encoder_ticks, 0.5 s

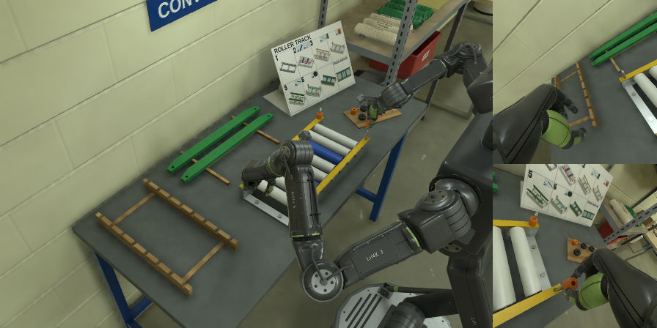R joints 99 55 -109 125 -124 97 -59, 435 -280 155, 0 0 -100, 64 -77 0, 7, tips 17 31 124, 15 61 125, 7 45 63, -10 43 56, -22 42 50. L joints 51 57 -23 115 54 -101 40, 482 339 272, 0 0 -100, -99 -17 0, 17, tips 15 -24 125, 15 -69 126, 6 -43 74, -10 -40 66, -21 -39 60. Torso joints 471. Base. Camera -1 986 1156, 45 -55 -70, -77 -63 0
3178,2678,806,3475,633,3149,1377,7,17,31,124,15,61,125,7,45,63,-10,43,56,-22,42,50,2633,2702,1783,3353,2665,897,2508,17,15,-24,125,15,-69,126,6,-43,74,-10,-40,66,-21,-39,60,471,0,0,2048

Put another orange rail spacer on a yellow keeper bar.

3157,2677,796,3469,610,3135,1387,0,19,51,117,18,42,118,6,45,63,-11,43,56,-21,41,51,2634,2702,1783,3353,2664,897,2507,17,15,-23,125,15,-69,126,7,-43,73,-10,-40,66,-21,-39,60,471,0,0,2048
